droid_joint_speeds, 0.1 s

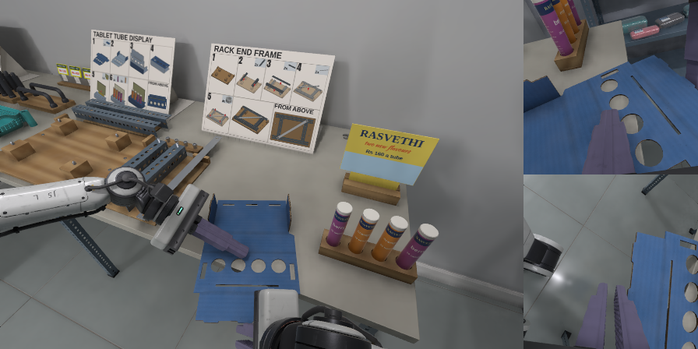R joints 36 12 -75 133 29 -100 168, 260 73 -6, 23 40 -89, 93 20 32, 10. L joints 58 65 -80 106 -51 47 -87, 401 120 19, 0 -83 -55, -99 8 -11, 0. Torso joints 277. Base. Camera 150 18 474, 73 16 -67, 22 -98 0

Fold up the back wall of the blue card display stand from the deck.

[0.01, 0.00, 0.00, 0.00, 0.01, 0.00, 0.00, 0.92, 0.00, 0.00, 0.00, 0.00, 0.00, 0.00, 0.01, 1.00, -0.002, 0.000, 0.000, 0.00]
